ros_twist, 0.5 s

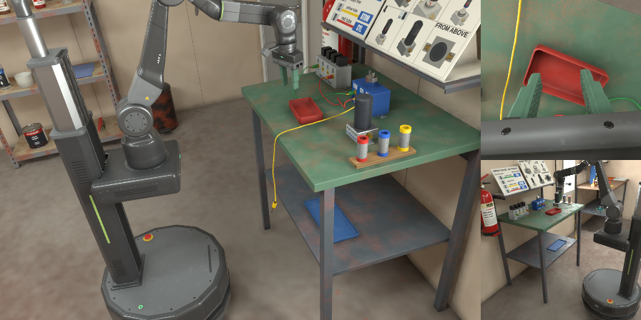R 611 24 1009, 5 2 -100, -50 87 -1, 44. Base. Camera 340 -1280 1570, 4 84 -54, 99 -12 -11

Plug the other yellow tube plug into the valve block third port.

twist: {linear: {x: -0.187, y: 0.013, z: -0.045}, angular: {x: -0.23, y: 0.28, z: 0.59}}
gripper: {position: 0.050}
cmd_vel: {linear: {x: 0.000, y: 0.000}, angular: {z: 0.000}}
